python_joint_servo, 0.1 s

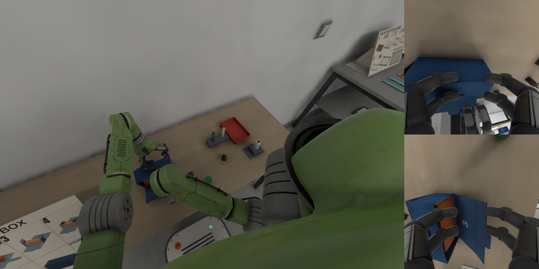R joints -45 -38 54 97 124 127 -1, 335 -7 64, 25 -1 -97, -97 3 -25, 44, tips 18 -30 131, 18 30 130, -18 30 130, -18 -31 131. L joints -15 1 71 22 148 137 -119, 462 8 77, -32 -25 -91, 11 -97 22, 43, tips 18 30 131, 18 -30 130, -18 -30 131, -18 30 130. Torso joints 723. Base. Camera 92 -32 759, 51 -25 -83, -45 -89 0
right.servo_j([-0.785, -0.671, 0.940, 1.687, 2.166, 2.217, -0.026])
right.gripper.move(0.044)
right.move_thumb(0.018, -0.030, 0.131)
right.move_index(0.018, 0.030, 0.130)
right.move_middle(-0.018, 0.030, 0.130)
right.move_ring(-0.018, -0.031, 0.131)
left.servo_j([-0.267, 0.022, 1.232, 0.380, 2.581, 2.398, -2.069])
left.gripper.move(0.043)
left.move_thumb(0.018, 0.030, 0.131)
left.move_index(0.018, -0.030, 0.130)
left.move_middle(-0.018, -0.030, 0.131)
left.move_ring(-0.018, 0.030, 0.130)
torso.move(0.723)
base.move(0.000, 0.000, 0.000)

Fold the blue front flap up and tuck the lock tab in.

right.servo_j([-0.802, -0.670, 0.949, 1.716, 2.112, 2.181, -0.004])
right.gripper.move(0.037)
right.move_index(0.018, 0.024, 0.129)
right.move_middle(-0.018, 0.023, 0.129)
right.move_ring(-0.018, -0.030, 0.131)
left.servo_j([-0.262, 0.006, 1.216, 0.402, 2.612, 2.372, -2.056])
left.gripper.move(0.044)
left.move_middle(-0.018, -0.038, 0.136)
torso.move(0.722)
